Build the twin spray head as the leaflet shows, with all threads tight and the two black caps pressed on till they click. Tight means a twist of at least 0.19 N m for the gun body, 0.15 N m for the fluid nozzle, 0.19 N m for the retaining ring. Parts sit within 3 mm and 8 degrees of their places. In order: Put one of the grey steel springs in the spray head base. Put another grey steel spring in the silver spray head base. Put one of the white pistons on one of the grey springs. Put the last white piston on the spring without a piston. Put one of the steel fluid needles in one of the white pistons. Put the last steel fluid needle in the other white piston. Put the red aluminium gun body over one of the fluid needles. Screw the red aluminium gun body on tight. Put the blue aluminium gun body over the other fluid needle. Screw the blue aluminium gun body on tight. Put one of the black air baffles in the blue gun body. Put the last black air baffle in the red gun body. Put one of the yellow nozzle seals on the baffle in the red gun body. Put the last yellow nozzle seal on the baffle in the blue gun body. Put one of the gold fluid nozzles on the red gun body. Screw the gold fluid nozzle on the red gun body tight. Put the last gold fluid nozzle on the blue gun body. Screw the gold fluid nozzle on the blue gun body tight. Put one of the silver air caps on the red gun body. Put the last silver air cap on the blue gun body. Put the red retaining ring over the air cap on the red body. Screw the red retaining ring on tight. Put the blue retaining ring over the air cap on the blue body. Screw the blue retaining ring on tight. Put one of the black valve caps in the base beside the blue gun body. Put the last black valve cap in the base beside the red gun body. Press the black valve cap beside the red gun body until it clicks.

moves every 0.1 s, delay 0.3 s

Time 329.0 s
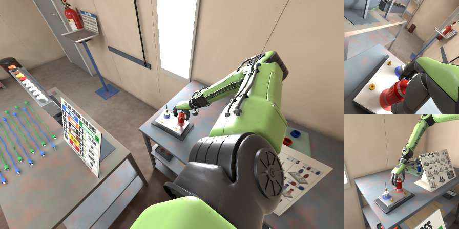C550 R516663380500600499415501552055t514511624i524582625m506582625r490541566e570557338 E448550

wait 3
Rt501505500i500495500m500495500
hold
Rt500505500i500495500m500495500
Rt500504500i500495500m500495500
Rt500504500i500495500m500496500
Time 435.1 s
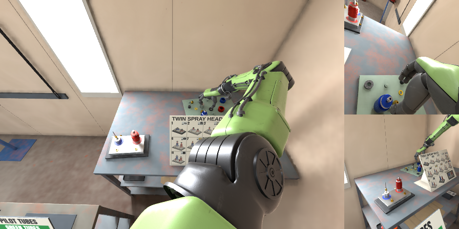C550 R557656400501600500413501549059t515510625i524583625m507584625r490540566e575561334 E448550

R499506501e499509501
hold
hold
R500500499
hold
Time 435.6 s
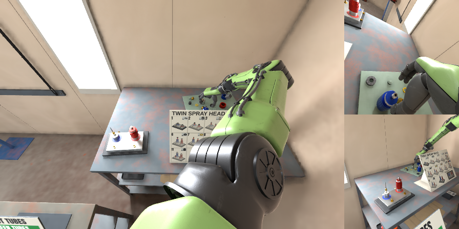C550 R556654400500600499412501548059t515510625i524583625m507584625r490540566e575562334 E448550

hold
R501501499
R502501499
R502500499
hold
hold
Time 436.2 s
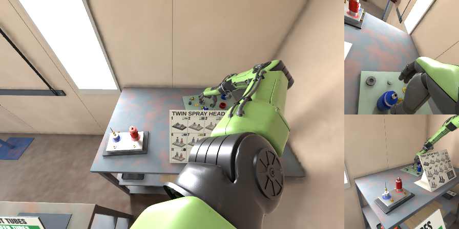C550 R557655400500600499412501548059t515510625i524583625m507584625r490540566e575562334 E448550

hold
R500502499
R500509499e500509500
R500517500e500518500
R500525501e500524500
R500528501e501525499
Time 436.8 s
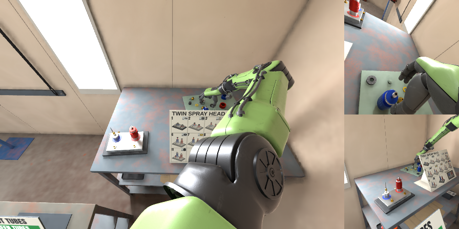C550 R557655400500600499413501548059t515510625i524583625m507584625r490540566e575562334 E448550

R500527501e501524499
R500525501e500524500
R500519501e499522501
R500512501e499515501
hold
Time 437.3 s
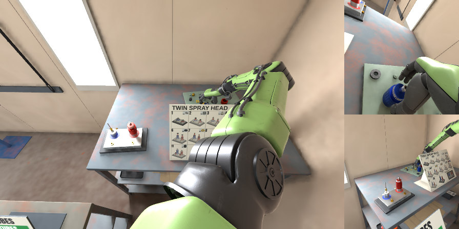C550 R557656399501600500413501549059t515510625i524583625m507584625r490540566e576563334 E448550

hold
R499499498
hold
Ri500499500
Rt500505500i500495500m500495500
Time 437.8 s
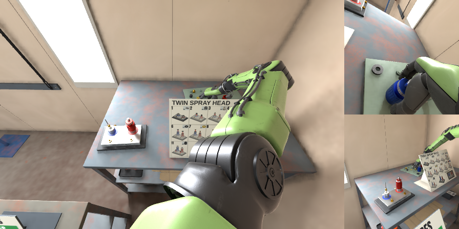C550 R557654400500600499412501548059t515510625i524583625m507584625r490540566e575562334 E448550

hold
Ri500495500m500495500
Rt500504500i500495500m500495500
Rt500504500i500495500m500495500
Rt500504500i500495500m500495500
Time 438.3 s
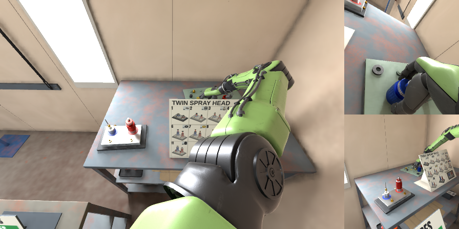C550 R557655400500600499412501548051t515513625i524579625m507580625r490540566e575562334 E448550

Rt500504500i500495500m500495500
Rt500504500i500501500m500495500
Rt500502500i500499500m499500500
Rt501507499i499496499m500498499r500500499
Rt501512498i499493499m500495499r500500497
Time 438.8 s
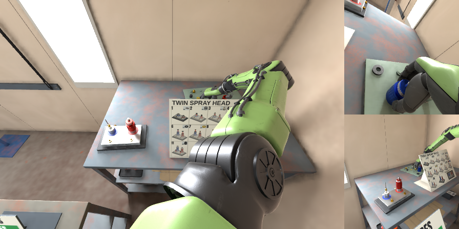C550 R557655400500600499412501548039t515518625i524572626m507573625r490540566e575562334 E448550

Rt501510498i499495499m500495499
Rt501511498i499494499m500494499r500500497
Rr500500497
Rt500512498i500493499
Rm500494498r500500497
hold
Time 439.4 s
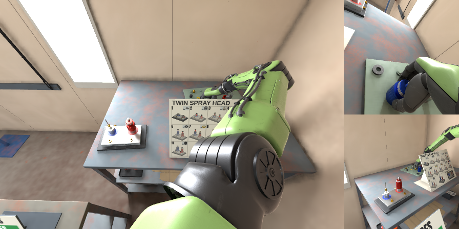C550 R557655400500600499412501548037t515520624i524572625m506573625r490540562e575562334 E448550

R500498500t501513498r500501497
R500494500e500494500
R500487500r500501498e500487500
R499481499t501514497m500493498r500501499e500481500
R499476498t501515497i498493499e500478500
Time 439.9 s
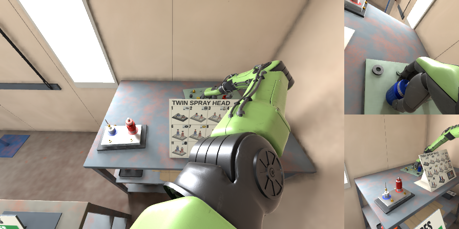C550 R557654400500600499412501548037t515520625i524571625m507572625r490541558e575562334 E448550

R499472499r500501499e499476501
R500469499i499492498e498475502
R500472499e499476501
R500474498e500477500
R499475498e500477500
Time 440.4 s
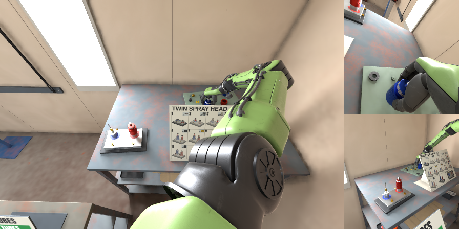C550 R557654400500600499412501548037t515520624i524572626m507572625r490542556e575563334 E448550

R499475498e500477500
R499474498e500476500
R500474498e500477500
R500473499e499476500
R500475498e500477500
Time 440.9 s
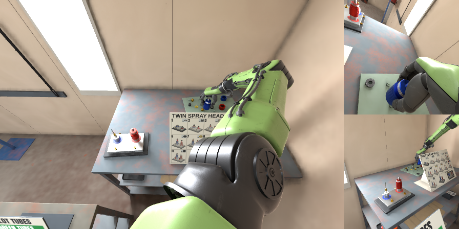C550 R557653400500600498412501548037t515520624i524571625m507572625r490543556e575563334 E448550

R499475498e500477500
R499475498e500477500
R500474499e500477500
R500474498e500477500
R500476498e500477500
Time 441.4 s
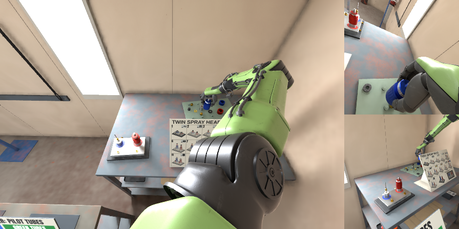C550 R557653400500600498412501548037t515520624i524571625m507572625r490543556e575563334 E448550

R499481498e501478499
R499487498e501485499
hold
hold
R500499501
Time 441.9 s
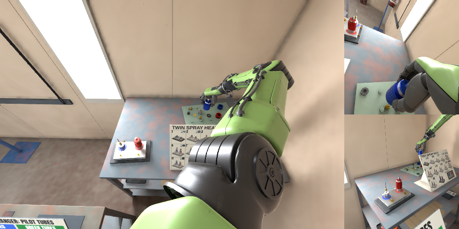C550 R557655400500600499412501548037t515520624i524571625m507572625r490543556e575563334 E448550

hold
hold
hold
B500500505
B500500515
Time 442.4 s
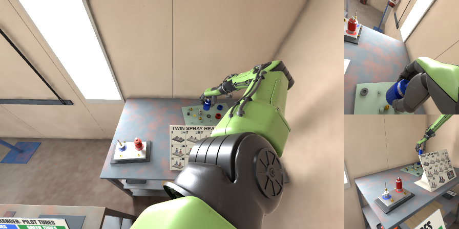C550 R557655399500600499412501548037t515520624i524571625m507572625r490543556e575562334 E448550

B500500529
R498499500 B500500542
R497499500 B500500554
R497499500 B500500564
B500500571
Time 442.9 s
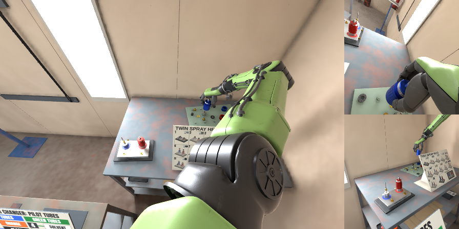C550 R557655400500600499412500548037t515520624i524571625m507572625r490543556e576562333 E448550

R498498500 B500500576
B500500579
B500500580
B500500578
B500500574
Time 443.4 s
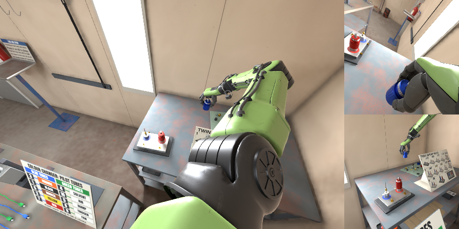C550 R556655400500600499412501548037t515520624i524571625m507572625r490543556e578562332 E448550

R500499499 B500500568
B500500559
R501499499 B500500548
B500500536
R502499499t502515497i498493499 B500500523
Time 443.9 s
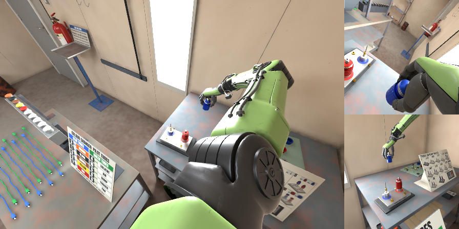C550 R556655400500600499412501548037t515520624i524571625m507572625r490543556e578562333 E448550

R502499499
R503499499
hold
hold
hold
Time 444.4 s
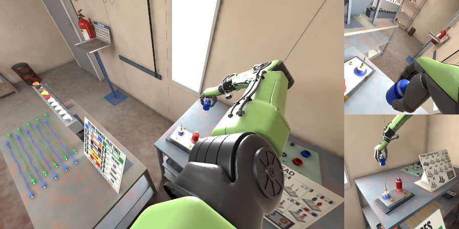C550 R557655400500600499412501548037t516520624i524572626m507572625r490543556e575562334 E448550

hold
R495501499
R491502498
R485504496
R480506495
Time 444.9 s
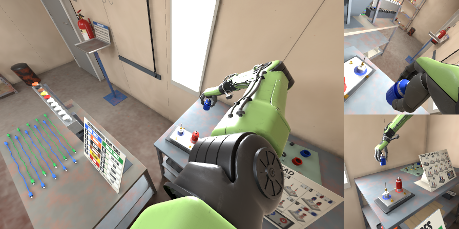C550 R557655400500600499412501548037t516520624i523572626m507572625r490543556e575562334 E448550

R474507493499501500500
R471508492
R470508490
R471507489
R471505488t500515497
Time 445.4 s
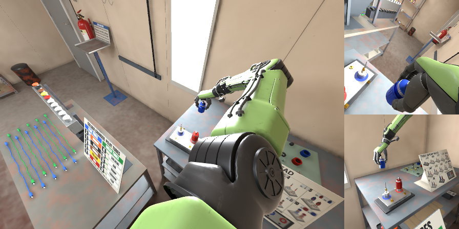C550 R547658397500600498413501549037t516520624i523572626m507572625r490543556e574561335 E448550

R471505485500501500500
R472505484499501500500
R473504483
R473503483
R474501482500501501500
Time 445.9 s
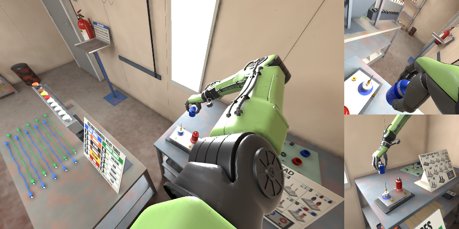C550 R532662390501600498413502550037t515520624i523572626m507572625r490543556e572560336 E448550

R476500483
R480500484
R485500487499500500500
R490500491
R495500496
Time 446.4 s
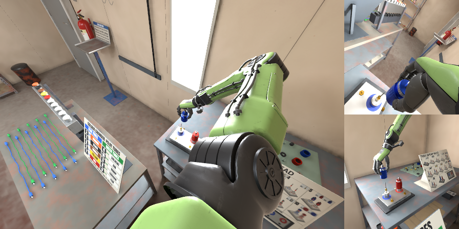C550 R521663382500600497414501551037t515520624i523572626m507572625r490543556e571558337 E448550

R498500499
hold
hold
hold
hold
